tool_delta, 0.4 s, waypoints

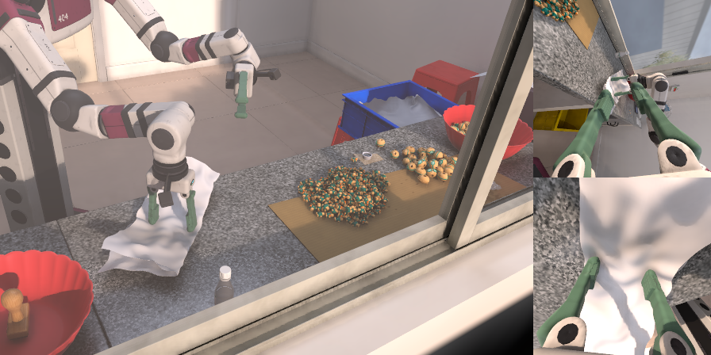R -147 666 811, 0 100 1, -98 0 21, 68. L -21 534 1100, 0 21 -98, 0 -98 -21, 30. Camera 1433, 4 56 83, 100 -8 0

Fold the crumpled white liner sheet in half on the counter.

R504500503499500500500 L500500501500500500500
